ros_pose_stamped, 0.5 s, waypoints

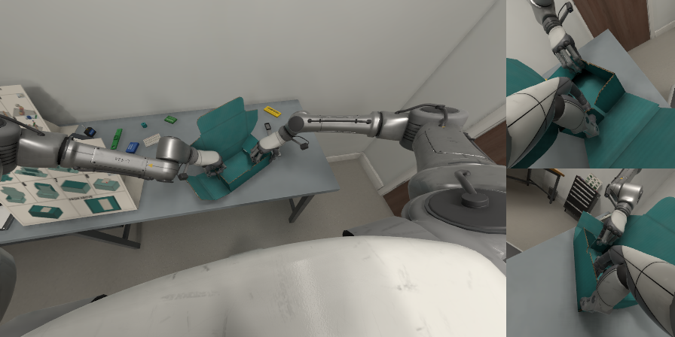R 534 -167 49, -1 13 -99, 0 99 13, 46, tips 14 21 134, 25 77 135, 7 88 135, -11 88 131. L 525 50 41, 0 0 -100, -19 98 0, 0, tips 19 -43 121, 19 -58 122, 7 -48 68, -11 -47 60. Base. Head -13 58. Camera 122 -17 682, 52 -12 -85, -23 -97 0
right_pose: {position: {x: 0.5343, y: -0.1675, z: 0.0490}, orientation: {x: -0.002, y: -0.998, z: -0.067, w: 0.007}}
right_gripper: {position: 0.0456}
right_thumb: {thumb_x: 0.0136, thumb_y: 0.0206, thumb_z: 0.1342}
right_index: {index_x: 0.0245, index_y: 0.0765, index_z: 0.1355}
right_middle: {middle_x: 0.0067, middle_y: 0.0883, middle_z: 0.1354}
right_ring: {ring_x: -0.0110, ring_y: 0.0876, ring_z: 0.1314}
left_pose: {position: {x: 0.5246, y: 0.0504, z: 0.0410}, orientation: {x: -0.097, y: 0.995, z: 0.001, w: 0.002}}
left_gripper: {position: 0.0000}
left_thumb: {thumb_x: 0.0186, thumb_y: -0.0435, thumb_z: 0.1214}
left_index: {index_x: 0.0195, index_y: -0.0585, index_z: 0.1220}
left_middle: {middle_x: 0.0070, middle_y: -0.0483, middle_z: 0.0677}
left_ring: {ring_x: -0.0108, ring_y: -0.0465, ring_z: 0.0599}
base: {forward: 0.0000, left: 0.0000, turn_left: 0.000}
head: {pan: -0.234, tilt: 1.008}

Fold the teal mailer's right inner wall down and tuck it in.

right_pose: {position: {x: 0.5364, y: -0.1730, z: 0.0465}, orientation: {x: 0.002, y: -0.998, z: -0.069, w: 0.005}}
right_gripper: {position: 0.0444}
right_thumb: {thumb_x: 0.0135, thumb_y: 0.0199, thumb_z: 0.1340}
right_index: {index_x: 0.0246, index_y: 0.0814, index_z: 0.1355}
right_middle: {middle_x: 0.0067, middle_y: 0.0847, middle_z: 0.1353}
right_ring: {ring_x: -0.0113, ring_y: 0.0853, ring_z: 0.1315}
left_pose: {position: {x: 0.5232, y: 0.0514, z: 0.0360}, orientation: {x: -0.093, y: 0.996, z: 0.000, w: 0.000}}
left_gripper: {position: 0.0002}
left_thumb: {thumb_x: 0.0196, thumb_y: -0.0625, thumb_z: 0.1127}
left_index: {index_x: 0.0235, index_y: -0.0385, index_z: 0.1094}
left_ring: {ring_x: -0.0108, ring_y: -0.0457, ring_z: 0.0606}
base: {forward: -0.0001, left: 0.0000, turn_left: 0.000}
